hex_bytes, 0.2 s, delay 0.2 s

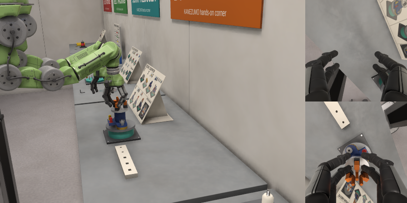R -194 455 1438, 1 100 1, -97 1 26, 24, tips 18 -20 146, 18 20 146, -18 21 146, -18 -20 146. L -313 488 1789, 0 100 0, 94 0 -35, 90, tips 18 53 147, 18 -53 147, -18 -52 147, -18 53 147. Base. Camera 645, -1 30 95, 100 3 0

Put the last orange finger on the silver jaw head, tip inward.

8BB68B79B800800800CF18008008008008008008008008008008008008027FC80080080080048F800800800800800800800800800800800800800800800
